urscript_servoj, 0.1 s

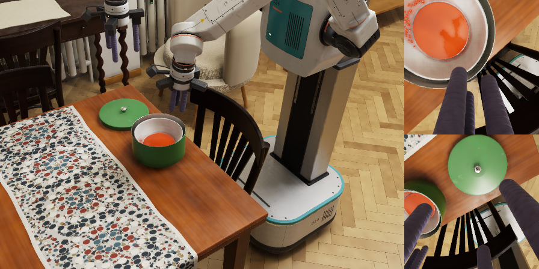R joints 143 0 13 72 17 -86 23, 693 -152 263, 0 0 -100, 27 -96 0, 85. L joints 144 1 21 94 10 -56 5, 621 53 147, 1 -17 -98, -49 -86 15, 20. Torso joints 630. Camera 1237 976 937, -48 -61 -63, -81 59 4
servoj([2.5033, -0.0028, 0.2269, 1.2540, 0.2975, -1.5025, 0.3960]) # right
rq_move(69) # right
servoj([2.5100, 0.0150, 0.3635, 1.6396, 0.1819, -0.9835, 0.0829]) # left
rq_move(211) # left
set_torso([0.630])

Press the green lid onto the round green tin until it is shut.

servoj([2.4664, 0.0261, 0.2426, 1.3247, 0.2059, -1.3750, 0.2249]) # right
rq_move(90) # right
servoj([2.5894, 0.0761, 0.3345, 1.7522, 0.1589, -0.9655, 0.0530]) # left
rq_move(171) # left
